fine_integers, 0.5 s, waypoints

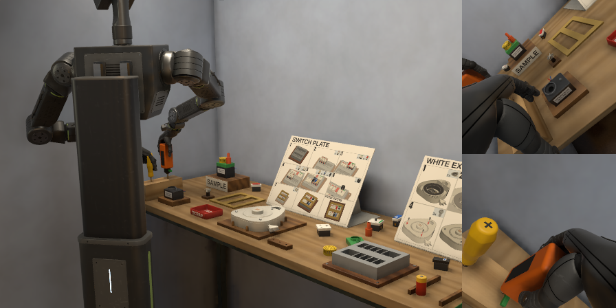R 601 65 182, 0 0 -100, 61 79 0, 48, tips 13 11 104, 17 74 105, 3 69 105, -10 72 102, -23 65 92. L 403 91 152, 0 0 -100, -77 64 0, 81, tips 13 11 103, 20 -89 104, 5 -90 105, -8 -34 55, -18 -33 50. Base. Camera -1764 -767 669, 96 22 -20, 22 -98 -3
60094,6508,18225,10106,29737,-17,4801,1273,1072,10430,1745,7409,10530,346,6855,10495,-1039,7181,10215,-2305,6503,9193,40265,9117,15227,13350,-28431,-3,8060,1270,1062,10321,1979,-8893,10430,531,-8951,10525,-830,-3379,5535,-1784,-3294,5012,0,0,0

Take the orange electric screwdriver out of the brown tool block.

60099,6507,18235,10108,29737,-13,3954,1271,1225,10449,1741,6495,10540,346,6735,10538,-1037,6239,10217,-2313,5622,9174,40256,9117,15228,13351,-28435,-5,8060,1264,1035,10330,1986,-8899,10428,537,-8952,10525,-834,-3342,5504,-1721,-3278,5033,4,2,0
